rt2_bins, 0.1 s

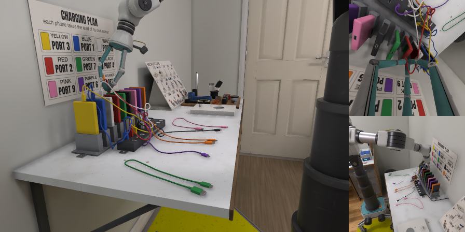R 680 -129 186, 22 31 -92, -7 95 30, 0, tips 0 -8 194, 3 4 199, -3 4 200. Base. Camera 214 562 286, 30 -92 -25, -95 -30 -2

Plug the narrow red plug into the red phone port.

0 128 128 128 128 128 128 156 128 128 128 128 128 128 128 128 128 128 128 128
